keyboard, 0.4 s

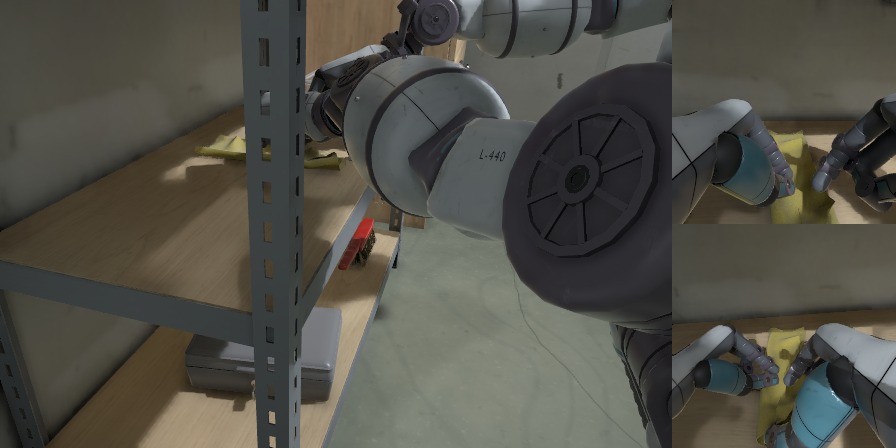R -2 252 836, -24 80 -55, -88 6 47, 37, tips 21 19 153, 21 97 155, 9 55 93. L -76 278 821, -10 76 64, 96 24 -13, 0, tips 21 -49 154, 25 -65 155, 9 -54 83. Camera 757, 2 45 89, 100 -4 0

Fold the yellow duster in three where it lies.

L> f4 w1 thumb 0 -5 -1 index 2 9 -2 middle 0 0 -2
